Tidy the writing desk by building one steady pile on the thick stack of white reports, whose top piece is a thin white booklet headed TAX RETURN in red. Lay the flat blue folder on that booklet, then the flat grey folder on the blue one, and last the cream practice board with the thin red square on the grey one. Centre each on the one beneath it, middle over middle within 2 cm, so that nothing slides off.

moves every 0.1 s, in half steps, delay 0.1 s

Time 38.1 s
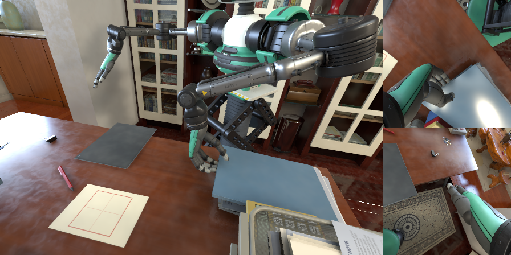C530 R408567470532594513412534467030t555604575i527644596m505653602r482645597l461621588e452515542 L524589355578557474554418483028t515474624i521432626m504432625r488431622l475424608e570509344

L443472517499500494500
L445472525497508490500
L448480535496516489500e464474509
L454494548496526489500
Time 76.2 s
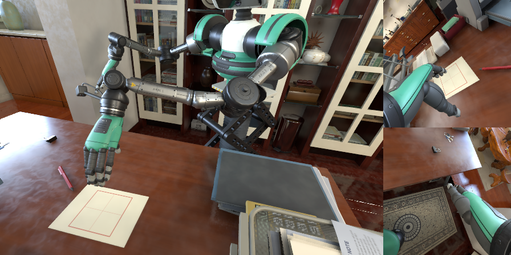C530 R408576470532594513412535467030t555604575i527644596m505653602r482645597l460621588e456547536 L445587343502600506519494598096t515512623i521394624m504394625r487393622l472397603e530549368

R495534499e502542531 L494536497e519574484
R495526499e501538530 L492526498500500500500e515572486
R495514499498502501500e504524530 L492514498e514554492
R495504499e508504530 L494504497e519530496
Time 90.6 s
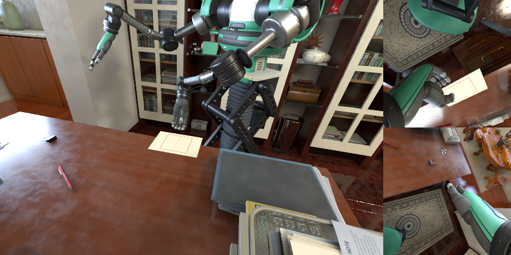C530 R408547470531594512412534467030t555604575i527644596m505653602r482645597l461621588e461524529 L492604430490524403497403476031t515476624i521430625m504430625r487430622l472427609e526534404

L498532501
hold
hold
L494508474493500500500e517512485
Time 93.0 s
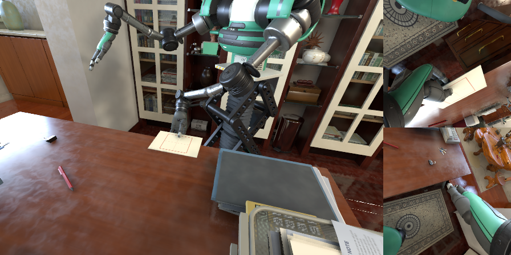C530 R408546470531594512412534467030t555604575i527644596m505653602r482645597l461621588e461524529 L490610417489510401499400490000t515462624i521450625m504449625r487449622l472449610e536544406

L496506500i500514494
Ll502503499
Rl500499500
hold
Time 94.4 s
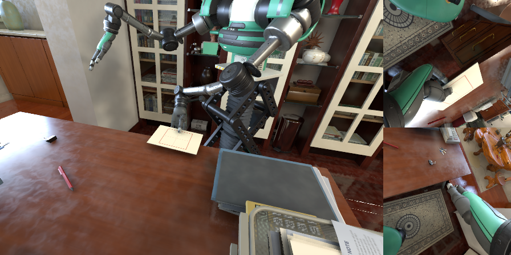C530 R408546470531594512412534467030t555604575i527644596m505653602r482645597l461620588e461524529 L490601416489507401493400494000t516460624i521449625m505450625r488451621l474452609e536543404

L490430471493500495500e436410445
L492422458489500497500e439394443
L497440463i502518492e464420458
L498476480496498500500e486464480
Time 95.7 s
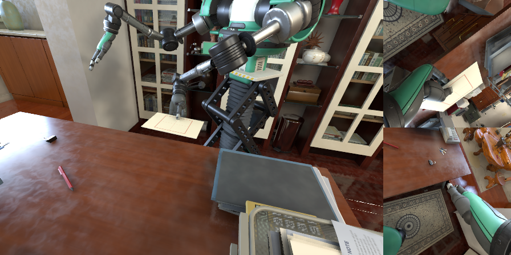C530 R408546470531594512412534467030t555604575i527644596m505653602r482645597l461621588e461524529 L489583407489500401489401502000t516460624i521448626m505450624r488451621l473453609e523522392

L531492473e509476460
L561482450e518458432
R495502496502500499500 L578486436e533464421
L582498434500498500500e537468428
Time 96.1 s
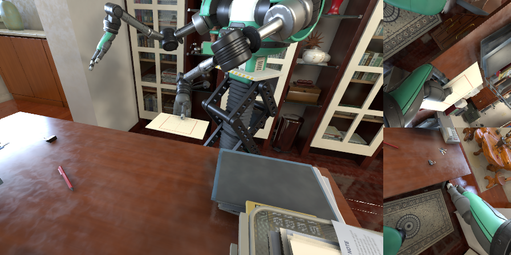C530 R408546470532594512412534467030t555604575i527644596m505653602r482645597l460621588e461524529 L496580402488500401489401502000t516460624i521448626m505450624r488451621l473453609e524517385

L582504434e535466438
R492504498 L583504436e542470441
L585504435e551478440
Rl500499500 L583504436
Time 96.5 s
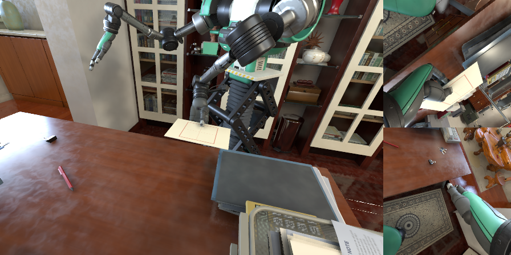C530 R408546470532594513412534467030t555604575i527644596m505653602r482645597l460621588e461523529 L515579388488500401490401501000t516460624i521448626m505450624r488451621l473453609e532510370

L583506436500496500500t500474487m500506497
Rl500502497 L582506434e577486449
Rl499504495 L584504433
L583504436
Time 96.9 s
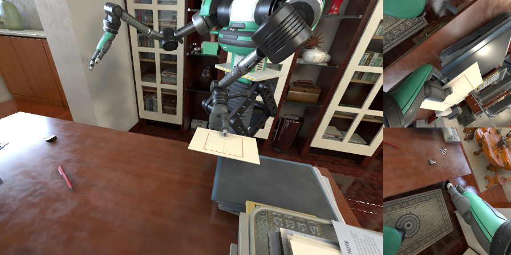C530 R408546470532594513412534467030t555604575i527644596m505653602r482645597l461618591e461524528 L533579374490500401490401501000t516460624i521448626m504450625r488451621l473453609e546505358

L581504437e614488457
L579504438e656502462
L575504442e666504480
L562504452497500499500e646498496
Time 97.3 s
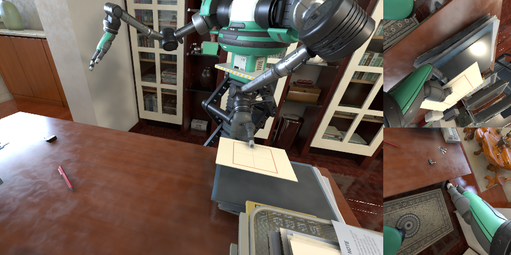C530 R408547470532594513412534467030t555604575i527644596m505653602r482645597l461620589e461524528 L551579360490501400490401500000t516460624i521448626m504450625r488451621l473452609e570501349

L535504473t499475488e592496502
L508504491e541498504
hold
hold
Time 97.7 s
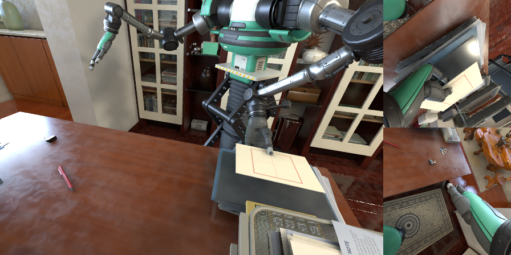C530 R409546470532594513412534467030t555604575i527644596m505653602r482645597l461620588e461523529 L560579353491500400490400501000t516460624i521448626m504450625r488451621l473452609e587501348

hold
hold
L500504496
L500506496
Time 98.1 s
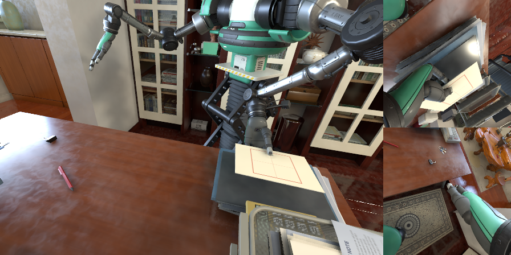C530 R408546470532594513412534467030t555604575i527644596m505653602r482645597l460620588e461523528 L560579353491500400490401501000t516460624i521448626m504450625r488451621l473452609e587501348

hold
L499504498
hold
hold
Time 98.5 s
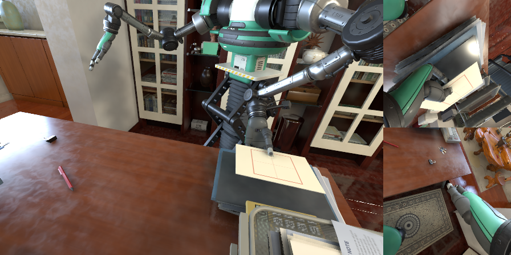C530 R408546470532594513412534467030t555604575i527644596m505653602r482645597l460621588e461523528 L561579353491500400490401501000t516460624i521448626m504450625r488451621l473452609e588501348

L501524497515498498500e547496505
L501538497530496496500e575490510
L501532497535496496500e590484515
L498520497536498495500m500504498e598476522
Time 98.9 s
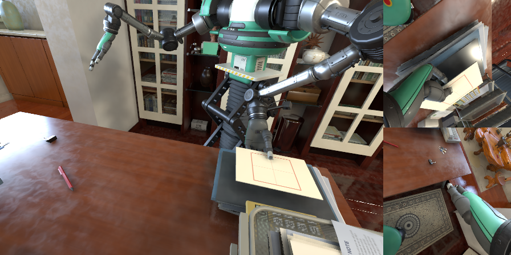C530 R408547470532594513412534467030t555604575i527644596m505653602r482645597l460621588e461524528 L561583353492510401489401490000t516460624i521449625m504451624r488452621l473452609e593500349

L499514498539498496500m500502498r500502499e599476530
L499508498537498497500t499479492i499512495m500501499e594474534
L496506498523500500500t499493498i500504498r500501500e578482531
L497502495509500504500t500501500i500499500m500501500r501500500l500499500
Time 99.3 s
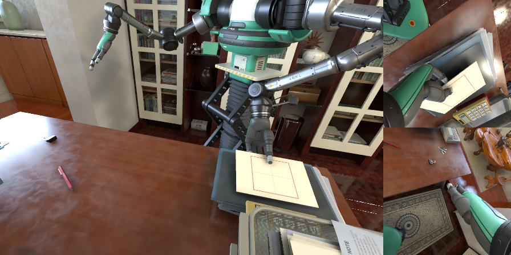C530 R408547470532594513412534467030t555604575i527644596m505653602r482645597l460621588e461524529 L561585353496538408487408463000t516461624i521449625m504450625r487452621l472452609e608495352

L499500494504500507500t500502500i500499500m500500499r500499500l500499500
L499500494504500507500t500500499i500501500m500502500r500500499
L499502494504500507500t500500499i500500499m500501500r500499499e558484529
Rl500499500 L499502494504500507500t500502500i500498500m500498500r500497500l500497500e559482530
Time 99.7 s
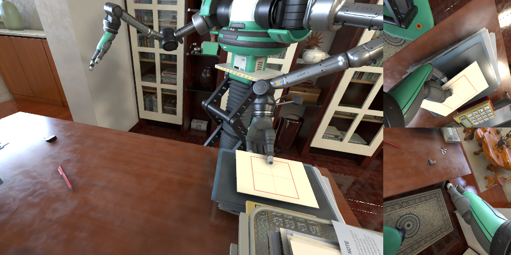C530 R408546470532594513412534467030t555604575i527644596m505653602r482645597l460621588e461524528 L561585352494543410491410458000t516463624i521447626m504450625r487451621l472451610e613494354

L499502494506500506500t500508500i500487501m500490500r500488501l500487500e558480529
Rl500502497 L499504494507500505500t499504500i500495500m500490500r500492501l501490500
Rl499504495 L499504494510500501500t499507500i500493500m500489500r500490500l500488500
L498502492512500500500t499502500i500499499m500496499r500496500l500494500
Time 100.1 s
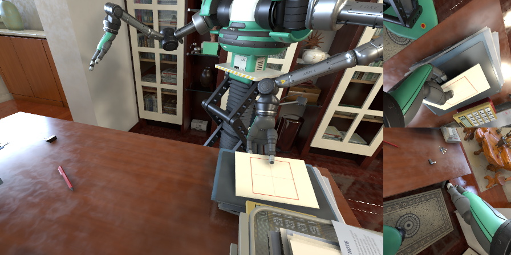C530 R408547470532594513412534467030t555604575i527644596m505653602r482645597l461618591e461524528 L561585351492546412495411454013t516469624i521439626m504442625r487442622l472441610e618493356

L498504492513500499500t500507500i500493500m500493500r500491500l500493500
L499506494515500498500t500503500i500497500m500497500r500496500
L498504497515500498500t500508500i500492500m500492500r500492500l500492499
L498504497516500500500t500503500i500497500m500496500r500497500l500497499
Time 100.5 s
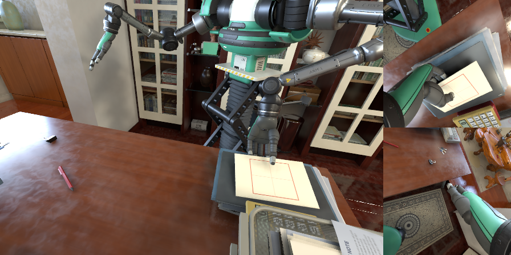C530 R408546470532594513412534467030t555604575i527644596m505653602r482645597l460620589e461524528 L561585351492555417495416445024t515474624i521435625m504435625r487434622l473433610e620491358

L499504498518500499500t500507500i500492500m500491500r500492500l500493500
L498502501520502498500t500503500i500497500m500493501r500497500l500497500
L499502503520502498500t500508501i500492500m500488501r500492500l500492500
L500502507515500498500t500503500i500497500m500491501r500498500l500498500
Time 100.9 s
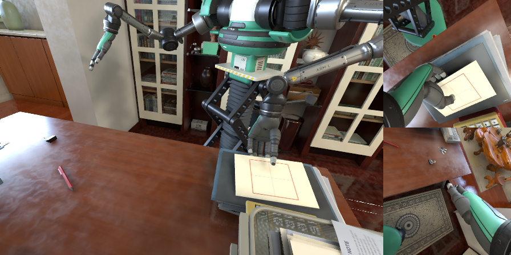C530 R408546470532594513412534467030t555604575i527644596m505653602r482645597l460620588e461524528 L561585351492565425494424435036t515480624i521428625m504429625r487427622l473425609e623490359

L500504516511500498500t500507500i500493500m501487500r500493500l500494500
L501504522508500498500t500501500i500498500m501492500r500498500l500498500
L502502527t500506500i500493500m501487500r500493500l500495500
L502502527502500499500m500487500l500496500
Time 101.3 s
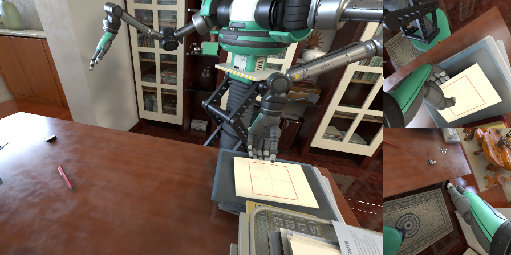C530 R408546470532594513412534467030t555604575i527644596m505653602r482645597l460620588e461524528 L561584355493572431493431428050t515486624i521422625m504421625r487421622l473420609e624489360

L501504518502500499500l500496500
Lr500498500l500497500
hold
Lm499494500
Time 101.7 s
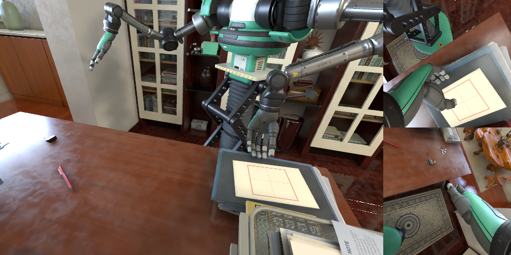C530 R408546470532594513412534467030t555604575i527644596m505653602r482645597l460621588e461524528 L562584359493573432493432427059t515490624i521417625m505414625r487416622l473414609e624489360

L495504496t500503500i500496500m499492500r500497500l500497500
L474484492t500505500i500494500m499489500r500495500
L450464490t500503500i500497500m499492501r500497500
L435458492t500506500i500494500m500497500r500493500l500495498
L430460495498502501500t500504500i500496500m500503500r500496500l500496498
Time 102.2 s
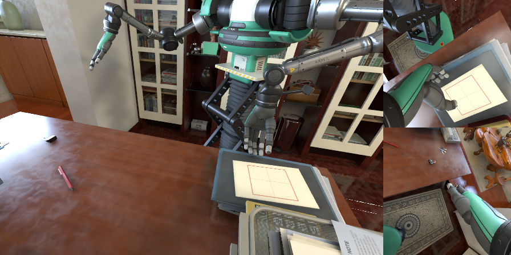C530 R408546470532594513412534467030t555604575i527644596m505653602r482645597l460621588e461524528 L556579359493573432493432427070t515494624i521412625m504405625r487412622l472411609e621490358

L423468503497504499500t500507500i500493500m501500500r500493500l500494497
L415478513496508500500t500503500i500497500m500501501r500497500l499495498
L408482517496510500500t500505500i500495500m500497501r500495500l499494498
L406484518496510500500i500498500m500498500l499495498e442500480
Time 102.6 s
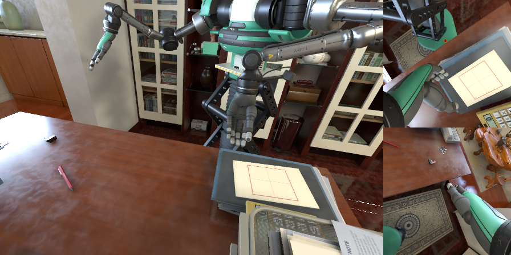C530 R408546470532594513412534467030t555604575i527644596m505653602r482645597l460621588e461524528 L540571360490572431491430429079t515500624i521406626m504405625r487406622l473408608e608492352

L406486518494510501500t500504500i500496500m500496500r500496500l499494498e442494483
L407486519494512501500e440494489
Rl500499500 L407484519496512500500t500503500i500497500m500496500r500497500l500497498e440494493
L407484519497510502500t501503500i500498500r500497500e439494498
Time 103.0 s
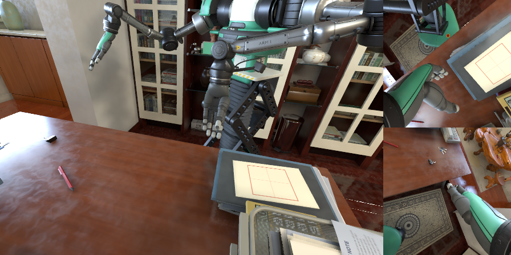C530 R408546470532594513412534467030t555604575i527644596m505653602r482645597l460621588e461523528 L520567364484569429486427433088t514504624i521402626m504402626r487401622l472402606e587493347

Rl500502497 L407484519497510502500t501503500i500497500m500497500r500497500l500496498
L405484520494512501500t500503500r500497500
L405484520494512501500t500503500i500498500m500497500r500497500l499495497
Rl499503496 L412486519497510502500
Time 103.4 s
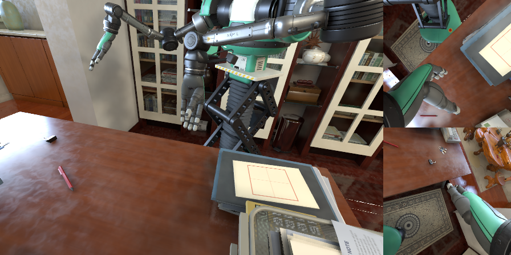C530 R408546470532594513412534467030t555604575i527644596m505653602r482645597l461619589e461524529 L500562369478566428481425437095t515508624i521398625m504398626r487398622l473400605e567493348

Rl499503496 L443492510498508501500
L479500503
Li500498499
hold
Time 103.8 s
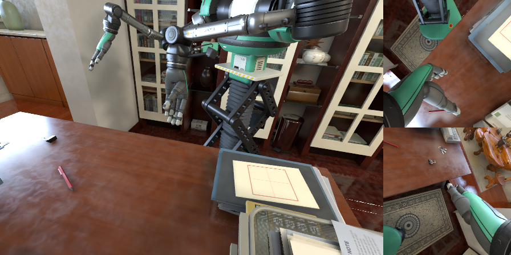C530 R408547470532594513412534467030t555604575i527644596m505653602r482645597l461620588e461523529 L488560372474564428478423440096t515510624i521399626m504396626r487396622l473400605e557494351

hold
hold
L495504499
L492502498
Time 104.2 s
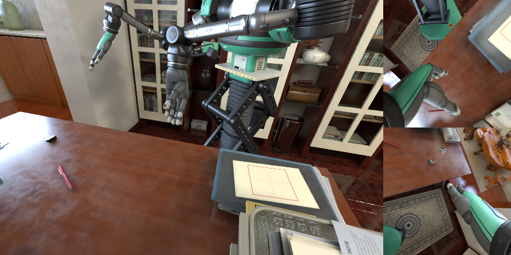C530 R408546470532594513412534467030t555604575i527644596m505653602r482645597l460621588e461524529 L488560372474564428478423440096t515510624i521401626m504396626r487396622l473400605e557494351

hold
hold
hold
hold
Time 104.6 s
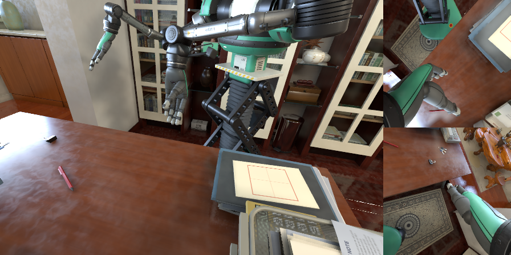C530 R408546470532594513412534467030t555604575i527644596m505653602r482645597l460621588e461523529 L487560372474564428478423440096t515510624i521401626m504396626r487396622l473400605e556494351

hold
hold
hold
hold
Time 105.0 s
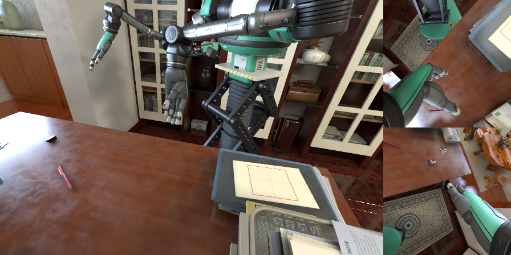C530 R408546470532594513412534467030t555604575i527644596m505653602r482645597l460621588e461523528 L487560372474564428478423440096t515510624i521401626m504396626r487396622l473400605e556494351

hold
